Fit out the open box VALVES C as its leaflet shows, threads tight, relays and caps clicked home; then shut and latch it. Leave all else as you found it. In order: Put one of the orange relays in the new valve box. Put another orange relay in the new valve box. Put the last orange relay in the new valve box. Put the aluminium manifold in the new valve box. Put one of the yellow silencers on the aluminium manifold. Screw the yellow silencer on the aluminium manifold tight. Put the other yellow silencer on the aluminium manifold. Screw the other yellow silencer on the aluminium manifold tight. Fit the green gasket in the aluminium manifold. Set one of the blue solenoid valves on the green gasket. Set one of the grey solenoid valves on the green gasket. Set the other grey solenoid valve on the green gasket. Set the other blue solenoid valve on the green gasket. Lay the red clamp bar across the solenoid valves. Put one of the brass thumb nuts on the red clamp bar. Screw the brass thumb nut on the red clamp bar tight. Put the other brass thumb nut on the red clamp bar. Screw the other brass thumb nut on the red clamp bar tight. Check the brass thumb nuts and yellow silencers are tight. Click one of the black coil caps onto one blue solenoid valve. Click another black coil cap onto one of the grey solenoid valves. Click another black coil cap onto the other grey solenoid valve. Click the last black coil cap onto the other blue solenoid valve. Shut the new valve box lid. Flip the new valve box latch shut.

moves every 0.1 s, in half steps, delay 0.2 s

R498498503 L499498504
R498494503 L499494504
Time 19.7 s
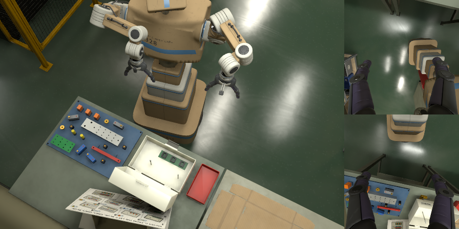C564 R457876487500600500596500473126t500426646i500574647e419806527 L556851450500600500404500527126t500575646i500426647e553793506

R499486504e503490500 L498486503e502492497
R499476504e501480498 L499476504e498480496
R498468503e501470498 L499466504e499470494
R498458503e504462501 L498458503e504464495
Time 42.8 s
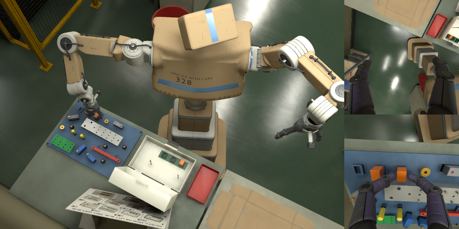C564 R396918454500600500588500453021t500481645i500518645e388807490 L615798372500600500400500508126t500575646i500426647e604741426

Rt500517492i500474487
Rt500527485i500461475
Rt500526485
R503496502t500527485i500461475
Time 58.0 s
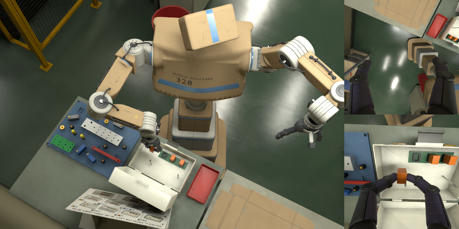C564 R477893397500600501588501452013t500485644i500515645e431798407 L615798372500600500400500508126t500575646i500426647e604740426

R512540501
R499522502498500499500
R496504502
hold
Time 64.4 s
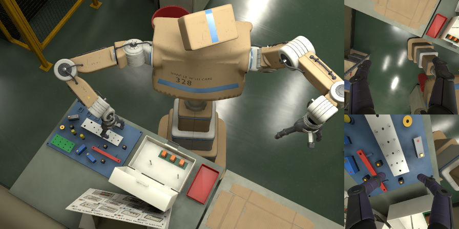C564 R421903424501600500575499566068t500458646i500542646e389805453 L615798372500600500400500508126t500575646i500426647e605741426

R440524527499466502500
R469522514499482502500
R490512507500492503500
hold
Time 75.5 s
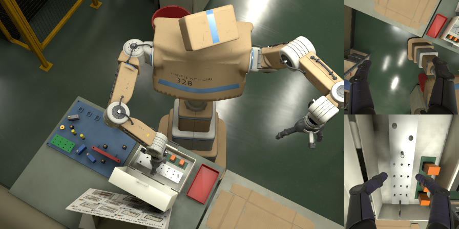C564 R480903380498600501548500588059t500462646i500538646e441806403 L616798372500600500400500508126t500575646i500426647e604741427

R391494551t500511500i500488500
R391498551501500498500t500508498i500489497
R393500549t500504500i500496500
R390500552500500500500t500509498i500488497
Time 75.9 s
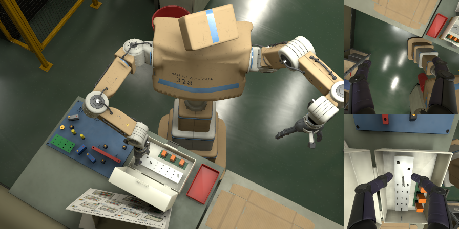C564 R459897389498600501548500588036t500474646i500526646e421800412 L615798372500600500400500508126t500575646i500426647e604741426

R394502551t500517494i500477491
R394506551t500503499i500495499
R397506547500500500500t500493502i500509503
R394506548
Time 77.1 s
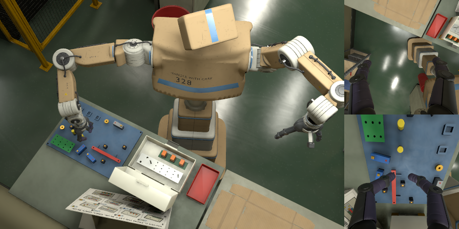C564 R389902420500600500548500588027t500478646i500521646e387805467 L615798372500600500400500508126t500575646i500426647e604741426

R490510507
R499500502
R503496502499500502500
R503496502
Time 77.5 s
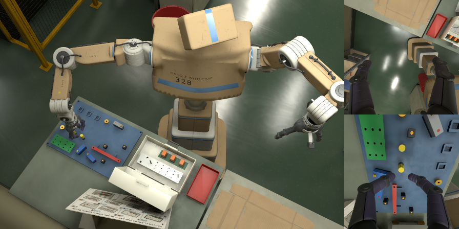C564 R379906424501600501547499588027t500478646i500521646e387806469 L615798372500600500400500508126t500575646i500426647e604741426

R502500501
R502512501
R504524501
R504528501
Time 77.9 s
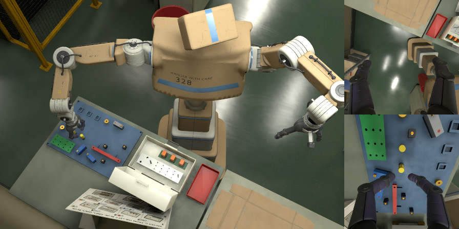C564 R379906424500600500547500588027t500478646i500521646e387806469 L615798372500600500400500508126t500575646i500426647e604741426

R503528502t500504500i500496500
R502526504
R502520504t500504500i500496500
R502510501t500504500i500496500
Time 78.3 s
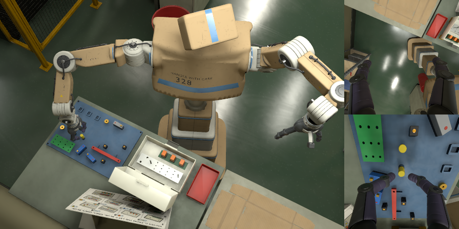C564 R380912424500600501547499588026t500479646i500521646e387808465 L615798372500600500400500508126t500575646i500426647e604741426

Rt500504500i500496500
Rt500504500i500496500
Rt500504500i500496500
Rt500505498i500492497
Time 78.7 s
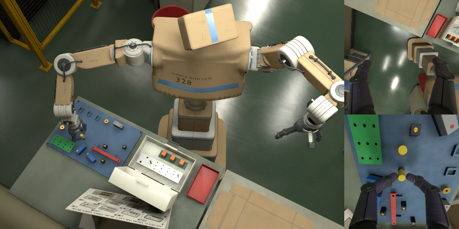C564 R379916424500600501547499588015t500484646i500516646e387808464 L615798372500600500400500508126t500575646i500426647e604741426

Rt500516492i500475487
Rt500526485i500462475
R503496502t500527484i500461474
R504490501t500525486i500463478
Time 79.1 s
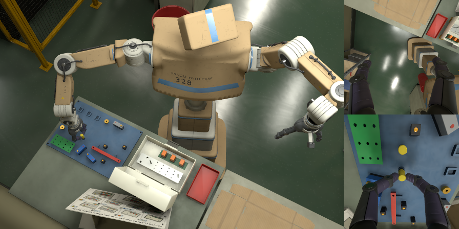C564 R380916424500600500547500588011t500487645i500514646e387808464 L615798372500600500400500508126t500575646i500426647e604741426

R507466500t500519491i500471485
R517442498500498500500t500512495i500479491
R552438484500490500500t500513494i500478490
R591444469500482500500t500517492i500474487
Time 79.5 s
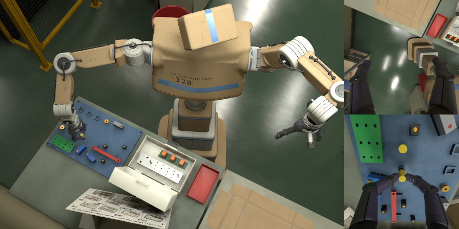C564 R380913424500600500548500588009t500488645i500514645e387808466 L615798372500600500400500508126t500575646i500426647e604741426

R610456460500480500500t500520490i500470484
R617464458501478498500t500523488i500466480
R616468460503478500500t500525486i500463477
R615468461501478498500t500528483i500460473
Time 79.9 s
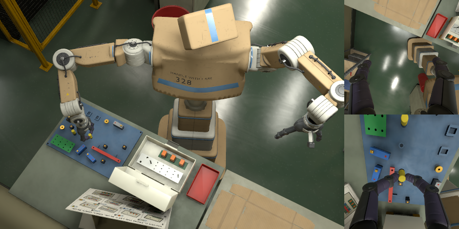C564 R397901418500600499538501593010t500487645i500513645e387805464 L615798372500600500400500508126t500575646i500426647e604741426

R617468461501478498500
R617468461501478498500
R619470459501478498500t500525486i500463476e555476397
R616474460501480498500t500520490i500469483e570468397
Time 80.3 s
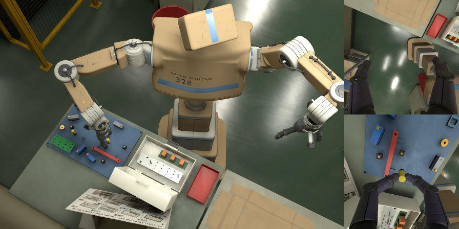C564 R421895408500600500522500598009t500488645i500513645e392803446 L615798372500600500400500508126t500575646i500426647e604741426

R619480459500478500500t500519490i500470483
R619490459498478499500t500514494i500478490
R606508465500480497500t500512495i500481491
R593524470501484498500
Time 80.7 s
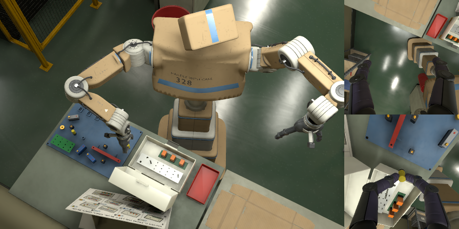C564 R447890399499600500505500600009t500488645i500513645e407798424 L615798372500600500400500508126t500575646i500426647e604741426

R553534483498490499500t500516493i500476489
R518536496t500519491i500472486
R498522503498500499500t500522488i500468482
Rt500521489i500470483
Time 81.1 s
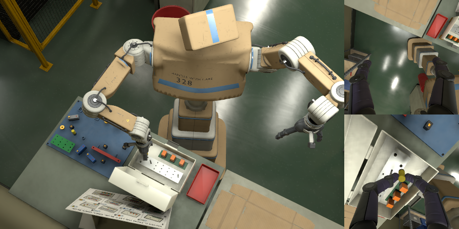C564 R466895392500600501493499600010t500487645i500513646e423801411 L616798372500600500400500508126t500575646i500426647e604741426

Rt500515493i500478489
Rt500512495i500481492
R500498500
R499502502
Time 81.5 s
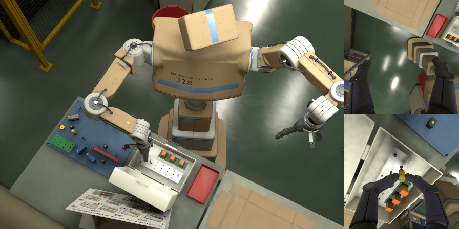C564 R466898392500600500493500600009t500488645i500513646e423804411 L615798372500600500400500508126t500575646i500426647e604741426

R498506503501500498500
R499508502503500500500
R499508502
R498506503
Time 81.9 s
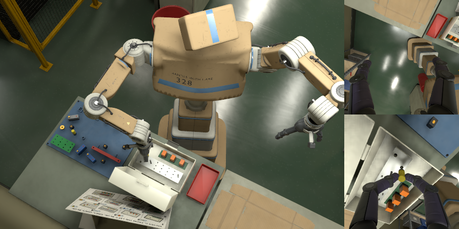C564 R466899392501600501493499600010t500487645i500513646e423804411 L615798372500600500400500508126t500575646i500426647e604741426

R498506503501500498500
R499508502t500512495i500482492
R499508502500500500500
R500506503
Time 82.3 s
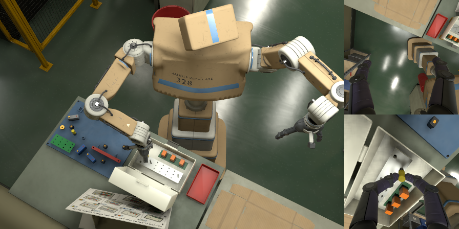C564 R466901392501600502493498600010t500487645i500513646e423806411 L615798372500600500400500508126t500575646i500426647e604741426

R500504503
R500504503
R499504502
R499504502
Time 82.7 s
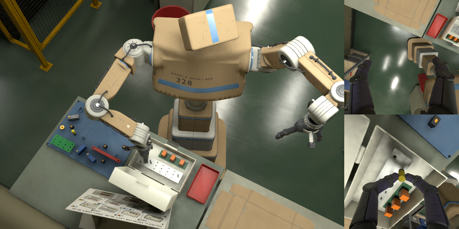C564 R466903392501600503493497600010t500487645i500513646e423807411 L615798372500600500400500508126t500575646i500426647e604741426

R500502503
R500500503
hold
hold
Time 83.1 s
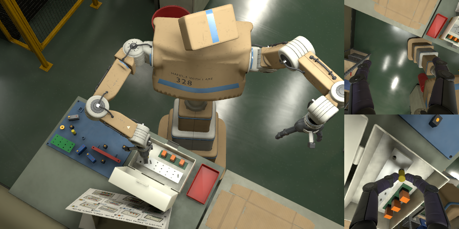C564 R466904392501600502493498600010t500487645i500513646e423808411 L615798372500600500400500508126t500575646i500426647e604741426

R500500503500540500500t500513494i500481491
R499500504500580500500e495510504
R501500506500594500500t500514493i500479490
R502500507500594500500t500517491i500474487
R502500507500594500500t500521489i500471484
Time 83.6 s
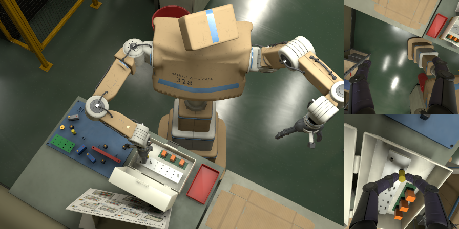C564 R466904392501600502523498597010t500487645i500513646e423809411 L615798372500600500400500508126t500575646i500426647e604741426

R502500507500596500500t500523488i500467481
R504500505500594500500t500526485i500464477e499508502
R505500506501594498500t500528483i500461474
R505500506501594498500e504502498
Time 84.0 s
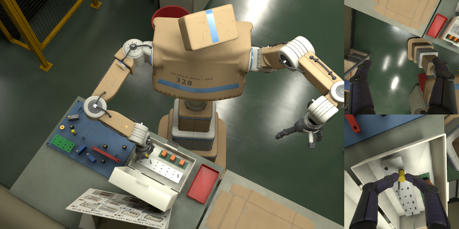C564 R466905393502600500581498558009t500487645i500513645e421812413 L615798372500600500400500508126t500575646i500426647e604741426

R505498504500596500500e506494495
R505498504500594500500
R506498502500588500500t500522488i500469482e508506496
R505498504500556500500t500508497i500488496
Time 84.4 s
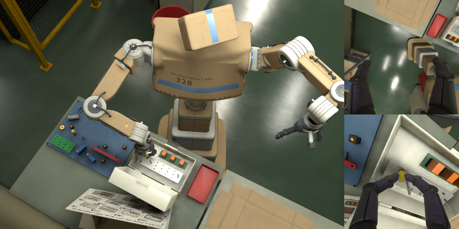C564 R466905393502600499600498491008t500488645i500512645e421812412 L615798372500600500400500508126t500575646i500426647e604741426

R503498502500514500500t500499500i500501500
R502498501502464501500t500497500i500503500
R503496500502428501500t500496500i500504500
R501496498502432501500e512484491
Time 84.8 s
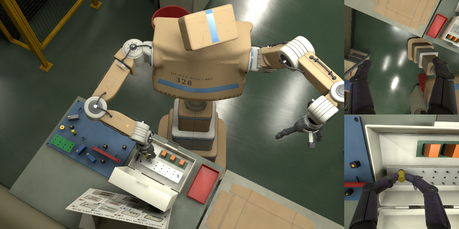C564 R467905393501600498587498451010t500486645i500513646e421813412 L615798372500600500400500508126t500575646i500426647e604741426

R498496499502454501500
R498496499500466500500t500500499
R499496502499468502500i500501500
R499496502499470502500
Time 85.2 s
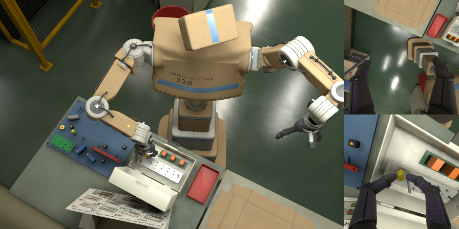C564 R467904392501600500600499494018t500482645i500517646e423810411 L615798372500600500400500508126t500575646i500426647e604741426

R499496502502464501500i500501500
R499496502502442501500t500498501i500502500
R500496503500420500500
R500498503498408499500i500502501
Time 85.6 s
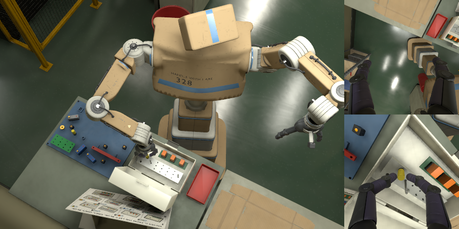C564 R467904392500600500598500519019t500482644i500517646e424809411 L615798372500600500400500508126t500575646i500426647e604741426

R500498503498404499500t500498501i500502501e505484496
R499496502500406500500
R500496503500406500500t500504500i500495500
R500498503500406500500
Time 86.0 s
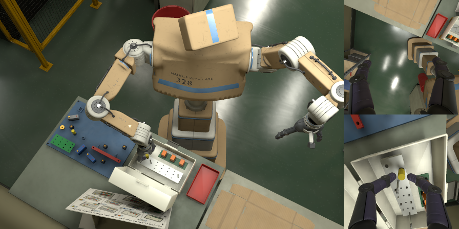C564 R467904392500600500565500576023t500480645i500520646e424807410 L615798372500600500400500508126t500575646i500426647e604741426

R500498503500412500500t500505500
R499498502498448499500t500504500i500495500
R499498502498490499500t500504500i500495500
R499498502499538502500t500504500i500499500e504500498
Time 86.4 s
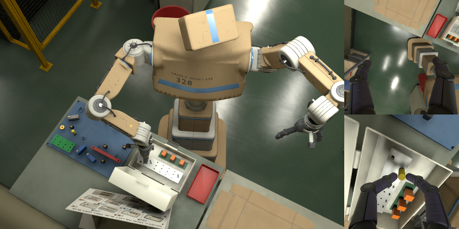C564 R467904392500600501501499600016t500484646i500516647e426804409 L615798372500600500400500508126t500575646i500426647e604741426

R499498502499574502500t500504498i500491496
R499498502500590500500t500516492i500475487
R500498503500594500500t500525486i500462476
R499496504500594500500t500527484i500460474
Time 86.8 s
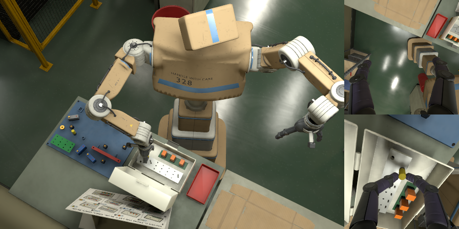C564 R467904392500600499523501597012t500486646i500515647e426804409 L615798372500600500400500508126t500575646i500426647e604741426

R499496504500594500500t500528484i500460473
R500496503500594500500e500506500
R500496503500594500500i500461474
R502496504500594500500t500527484
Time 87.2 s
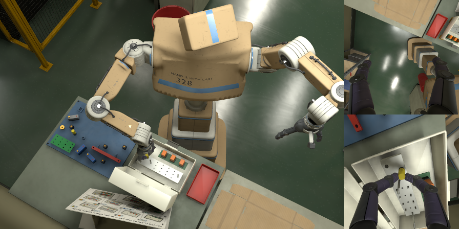C564 R467904392500600500581500559008t500487645i500512646e424808410 L615798372500600500400500508126t500575646i500426647e604741426

R502496504500596500500
R504496505500594500500i500462475
R504496505500586500500t500521489i500470483e500500500
R505496504501554498500t500507497i500489496
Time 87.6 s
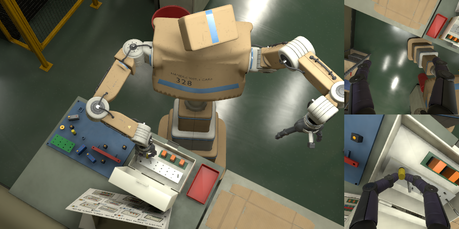C564 R466904392499600500600501490008t500487645i500512646e424811411 L615798372500600500400500508126t500575646i500426647e604741427

R505496504501516498500t500499500i500501500
R505496504498464499500t500497500i500503500
R505496504498428499500t500496500i500505500
R502496504500434500500t500495500i500507500
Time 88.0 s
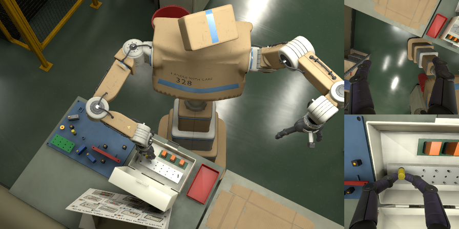C564 R466904392500600501587501451011t500485646i500513646e423811411 L615798372500600500400500508126t500575646i500426647e604741427

R500498503500456500500t500495500
R500498500500464500500t500497500
R500498500500468500500t500499500e505490496
R499498502500468500500
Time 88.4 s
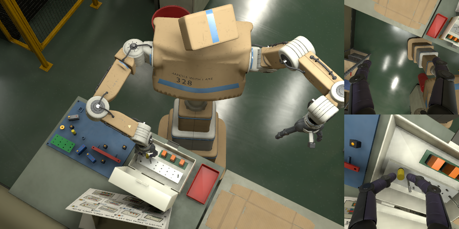C564 R467904392500600500600500494023t500480646i500519646e424810411 L615798372500600500400500508126t500575646i500426647e604741426

R499496504500464500500
R499496504500442500500
R500498503500420500500
R500498503500408500500
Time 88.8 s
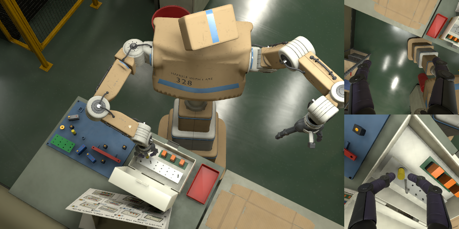C564 R467904392500600500598500519025t500479646i500521646e424808410 L615798372500600500400500508126t500575646i500426647e604741426

R499498502498406499500e505482496
R500498503498406499500
R500496503500406500500t500504500i500496500
R500496503500406500500
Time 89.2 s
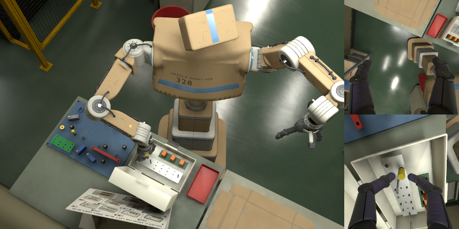C564 R467904392500600500566500576025t500479646i500521646e425805410 L615798372500600500400500508126t500575646i500426647e604741426

R499498502500412500500t500504500
R499498502500446500500t500504500i500496500
R499496502500480500500t500504500i500496500
Rt500504500i500496500
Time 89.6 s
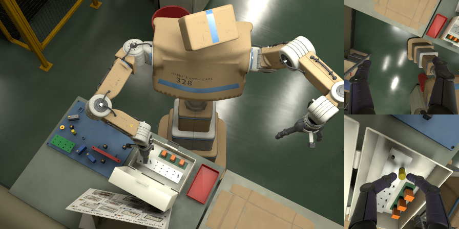C564 R467904392500600500501500600018t500482646i500517646e426803409 L615798372500600500400500508126t500575646i500426647e605741427

Rt500504500i500501500
R499498502498508499500t500501500i500498499
R500498503498542499500t500511495i500481492
R500498503500576500500t500521488i500465480e500506500
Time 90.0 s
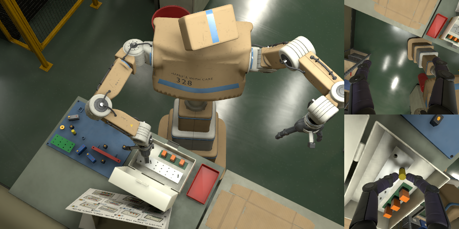C564 R467904392500600500492500600013t500486646i500516647e426802409 L615798372500600500400500508126t500575646i500426647e605741426

R500498503500592500500t500529482i500457471
R500498503500592500500t500528483i500459472
R500496503502592501500
R500496503502596501500i500460473
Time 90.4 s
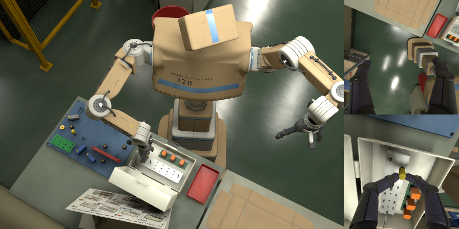C564 R467904392500600500540500592009t500488645i500513646e425804409 L615798372500600500400500508126t500575646i500426647e604741426

R500496503500596500500
R502496504500596500500e500508500
R502496504500594500500
R502496504500592500500
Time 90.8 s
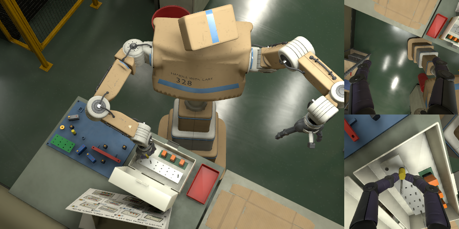C564 R466904392500600500590500543008t500488645i500513645e424808410 L615798372500600500400500508126t500575646i500426647e604741426

R504496505500594500500
R505496504500586500500t500522488i500468482
R505496504500556500500t500508497i500488496
R505496504500514500500t500499500i500501500
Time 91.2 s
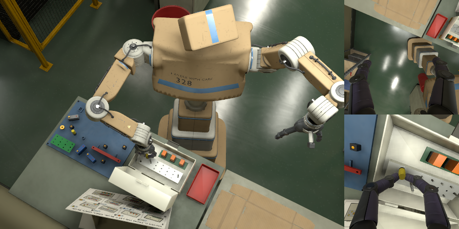C564 R466904392500600500596500473008t500488645i500513645e423810411 L615798372500600500400500508126t500575646i500426647e604741427

R505496504500464500500t500497500i500503500
R505498504500428500500t500496500i500505500e506484495
R503498502498434499500t500494500i500506500
R500496503500456500500t500494500
